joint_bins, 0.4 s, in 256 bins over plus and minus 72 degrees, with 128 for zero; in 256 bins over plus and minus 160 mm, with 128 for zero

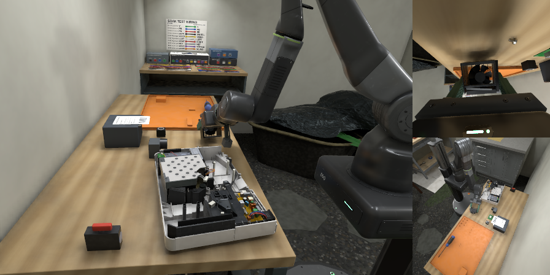R joints 22 51 115 -118 47 -15, 492 -294 56, 23 -79 -57, 96 28 0, 67. Torso joints 490. Camera 566 523 379, -7 -91 -41, -100 6 5

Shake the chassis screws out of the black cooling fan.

117 126 109 194 117 84 66 128
